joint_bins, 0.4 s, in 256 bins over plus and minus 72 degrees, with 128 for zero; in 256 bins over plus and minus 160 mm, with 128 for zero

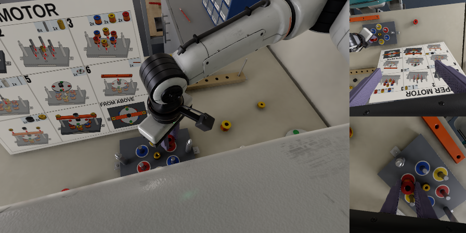R joints 93 20 -105 121 86 -78 64, 308 -42 64, 0 -1 -100, -61 79 -1, 29. L joints 143 31 -102 77 -48 115 -129, 397 190 481, 0 0 -100, 0 100 0, 128. Torso joints 407. Base. Head -14 60. Camera 135 -16 509, 49 -12 -87, -24 -97 0

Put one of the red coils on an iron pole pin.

125 127 125 127 124 130 128 0 128 128 128 128 128 128 128 255 128 128 128 128 128 128
